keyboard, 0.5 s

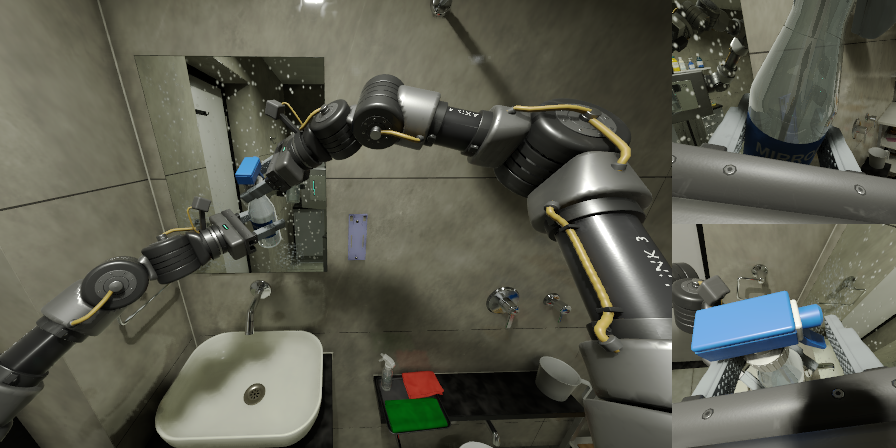R -171 81 470, -84 47 26, 2 -45 89, 77. L -153 169 509, 72 -16 68, 68 32 -65, 56. Base. Head -22 20. Camera 1625, 0 34 94, 100 0 0

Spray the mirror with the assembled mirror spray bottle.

R> f1 s6 x30 L> r3 x9
